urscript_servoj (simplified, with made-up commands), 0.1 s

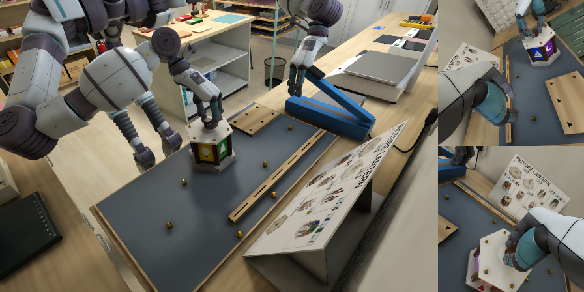R joints 89 37 -64 124 39 -95 65, 666 -37 170, 2 0 -100, 99 10 2, 16, tips 22 37 153, 30 72 154, 5 76 155. L joints 126 54 -104 85 126 -58 -55, 790 275 194, 0 0 -100, -27 96 0, 26, tips 21 -34 153, 30 -81 154, 6 -81 154. Torso joints 432. Base. Camera 1161 -437 610, -57 49 -66, 70 71 -7
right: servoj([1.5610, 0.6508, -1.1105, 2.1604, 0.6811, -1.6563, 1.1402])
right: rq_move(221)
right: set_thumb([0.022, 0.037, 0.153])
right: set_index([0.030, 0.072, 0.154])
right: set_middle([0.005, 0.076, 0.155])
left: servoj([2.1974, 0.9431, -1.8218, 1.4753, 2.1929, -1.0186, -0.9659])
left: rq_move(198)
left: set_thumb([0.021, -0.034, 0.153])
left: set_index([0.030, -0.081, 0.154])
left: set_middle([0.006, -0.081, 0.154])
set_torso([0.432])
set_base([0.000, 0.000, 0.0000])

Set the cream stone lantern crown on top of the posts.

right: servoj([1.5574, 0.6511, -1.1126, 2.1598, 0.6757, -1.6533, 1.1402])
right: rq_move(253)
right: set_thumb([0.022, 0.057, 0.147])
right: set_index([0.029, 0.061, 0.150])
right: set_middle([0.006, 0.065, 0.150])
left: set_thumb([0.021, -0.034, 0.154])
left: set_index([0.030, -0.081, 0.155])
set_base([0.000, 0.000, -0.0001])
